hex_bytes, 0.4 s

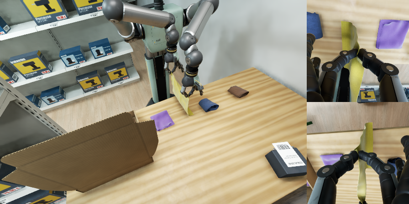R 51 572 771, -6 100 -2, 93 6 35, 0, tips 0 -7 145, 23 78 145, 0 6 148, -23 78 145. L 131 592 561, -6 100 -2, -94 -6 -35, 0, tips 0 7 146, 23 -77 145, 0 -5 148, -23 -77 145. Base. Camera 805, -9 74 66, 99 12 0

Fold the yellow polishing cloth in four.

80468B9688927FE802FFF80080080080080080080080080080080080080597D9587737FC801FEC800800800800800800800800800800800800800800800
